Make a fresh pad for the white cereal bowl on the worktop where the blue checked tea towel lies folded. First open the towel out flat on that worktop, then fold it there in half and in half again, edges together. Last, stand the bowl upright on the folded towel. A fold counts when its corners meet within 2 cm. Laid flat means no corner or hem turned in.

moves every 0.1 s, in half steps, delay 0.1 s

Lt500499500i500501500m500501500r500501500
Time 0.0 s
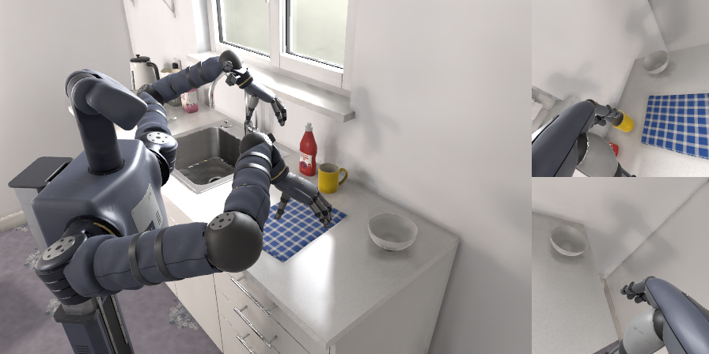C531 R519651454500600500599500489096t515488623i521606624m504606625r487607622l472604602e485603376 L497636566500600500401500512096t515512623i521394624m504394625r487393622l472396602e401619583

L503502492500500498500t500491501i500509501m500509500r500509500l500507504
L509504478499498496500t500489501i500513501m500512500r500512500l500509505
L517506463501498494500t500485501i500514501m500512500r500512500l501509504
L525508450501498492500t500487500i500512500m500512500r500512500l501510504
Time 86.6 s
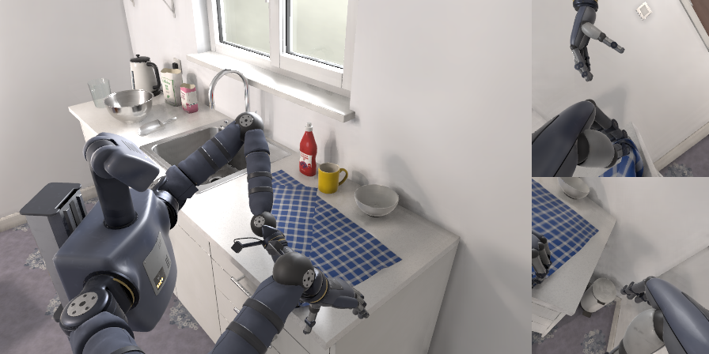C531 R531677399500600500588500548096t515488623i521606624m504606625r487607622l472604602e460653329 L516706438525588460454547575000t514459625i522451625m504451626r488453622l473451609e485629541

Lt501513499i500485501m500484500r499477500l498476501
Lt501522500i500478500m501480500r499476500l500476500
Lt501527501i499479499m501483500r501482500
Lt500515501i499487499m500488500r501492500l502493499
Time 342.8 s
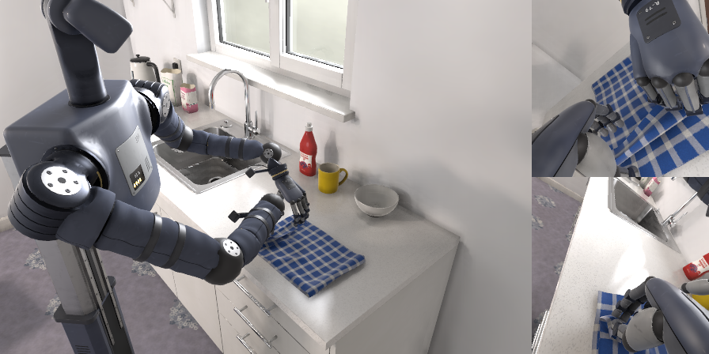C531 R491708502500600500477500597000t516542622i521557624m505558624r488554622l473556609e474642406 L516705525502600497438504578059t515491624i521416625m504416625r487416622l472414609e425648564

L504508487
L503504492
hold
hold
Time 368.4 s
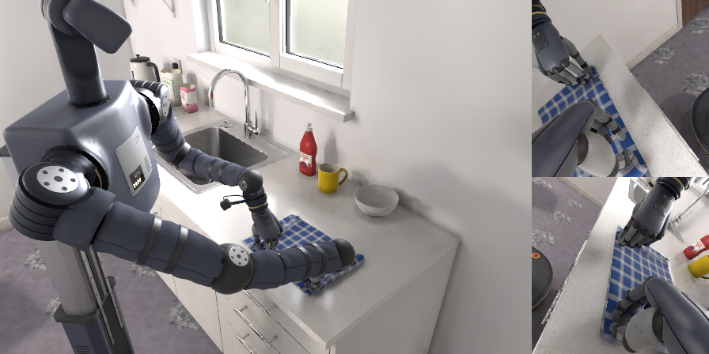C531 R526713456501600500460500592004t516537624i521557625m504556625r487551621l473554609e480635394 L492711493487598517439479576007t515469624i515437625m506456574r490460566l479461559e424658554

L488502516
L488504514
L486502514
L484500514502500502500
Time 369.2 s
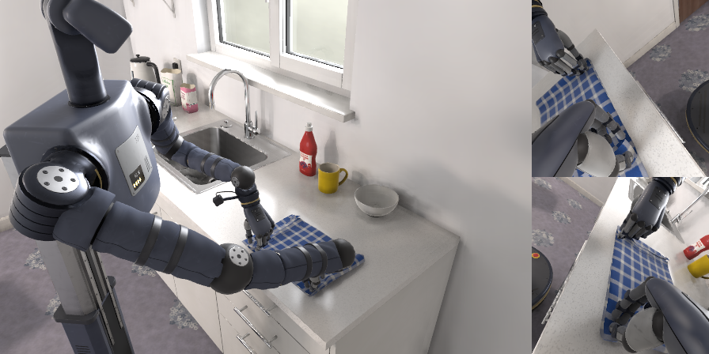C531 R527713456500600500460500592004t516537624i521557625m504556625r487551621l473554609e480635395 L486711500486597518439478576010t515471624i515436625m506456575r490460566l478461560e417653560

L497500507
L497500505
hold
hold
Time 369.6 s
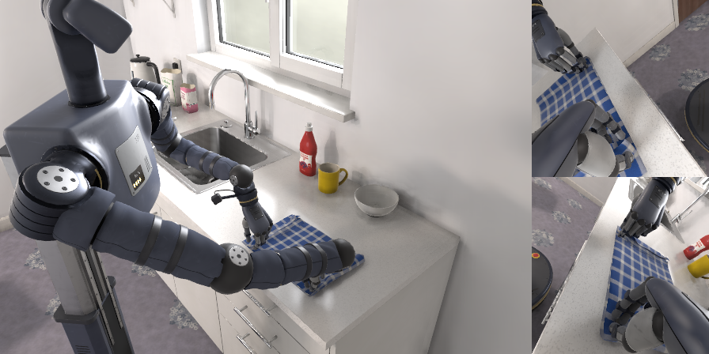C531 R527713456500600500460500592004t516537624i521557625m504556625r487551621l473554609e480635395 L485711502486597518439478576010t515471624i515436625m506456575r490460566l478461560e416652561

hold
Lt500501500i500499500
L500500500498500498500t500505500i500494500
L498500502493500495500
L495502505491500493500
L493502507491500493500t500502500
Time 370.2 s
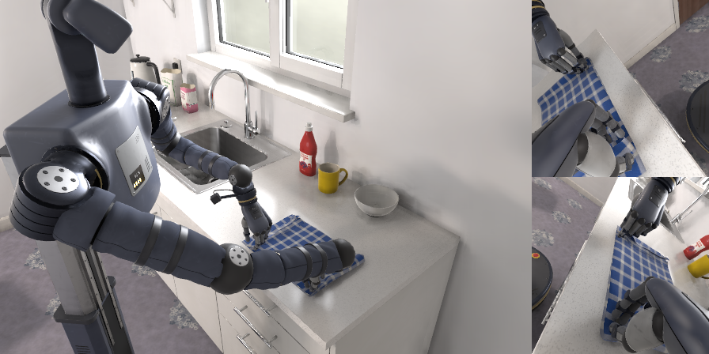C531 R527713456500600500460500592004t516537624i521557625m504556625r487551621l473554609e480635395 L484711502488598515439480577015t515474624i515432625m506456575r490460566l478461560e415651562

L495502505493500493500
L498500502495500495500
hold
hold
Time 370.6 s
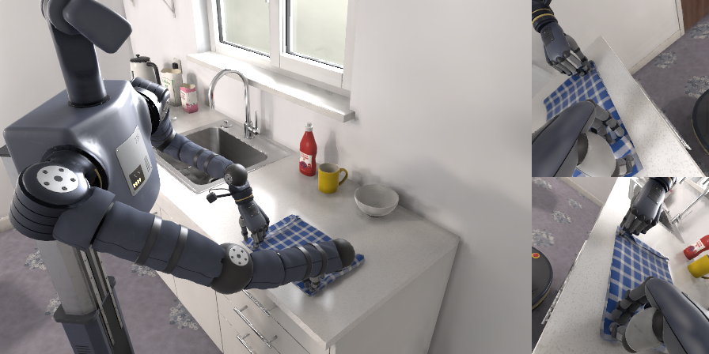C531 R526713456501600500460500592004t516537624i521557625m504556625r487551621l473554609e480635395 L483712503492599510438488578018t515476624i515430625m506456575r490460566l478461560e411648564

hold
L502502500503500504500
L502502500507500507500
L502500500509500507500
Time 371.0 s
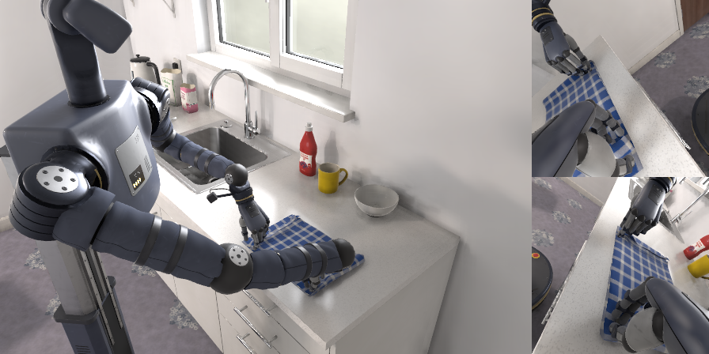C531 R526713456501600500460500592004t516537624i521557625m504556625r487551621l473554609e480635395 L484712503491599511438486578018t515476624i515430625m506456575r490460566l478461560e411648564

L500498502509500507500
L497498507
L493498507
L493496507
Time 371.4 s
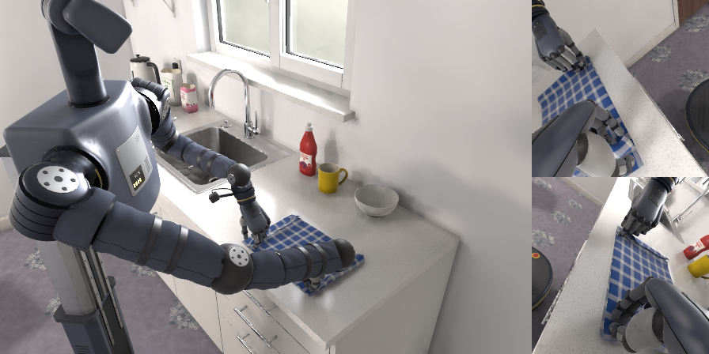C531 R527713456500600500460500592004t516537624i521557625m504556625r487551621l473554609e480635395 L483711504487598516439479577018t515476624i515430625m506456575r490460566l478461560e414649563

L495496507
L495494507
L495494507
L497496507
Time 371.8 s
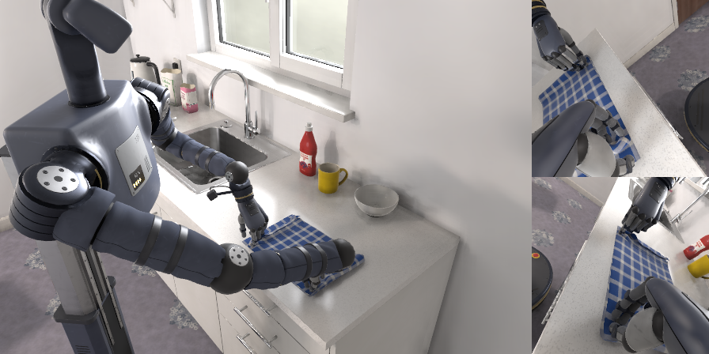C531 R527713456500600500460500592004t516537624i521557625m504556625r487551621l473554609e480635395 L482710505487598516439480577018t515476624i515430625m506456575r490460566l478461560e413647565

L497498507
hold
L498500502
hold
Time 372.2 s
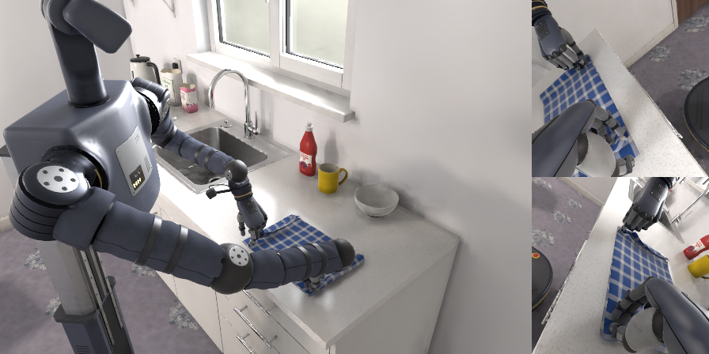C531 R526713456500600500460500592004t516537624i521557625m504556625r487551621l473554609e480635395 L481710507487598516439480577018t515476624i515430625m506456575r490460566l478461560e412646566

hold
hold
L502494498
L501488494
L505482491500504500500
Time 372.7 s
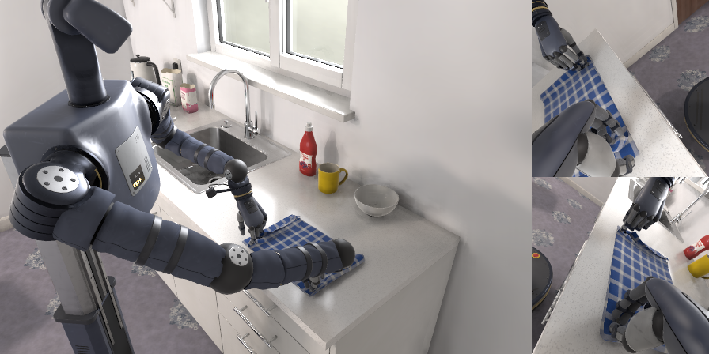C531 R527713456500600500460500592004t516537624i521557625m504556625r487551621l473554609e480635395 L481709506487598516439479577018t515476624i515430625m506456575r490460566l478461560e412646566

L509478491498510498500
L516478488495514497500
L524482486495518497500
L528488484496522499500
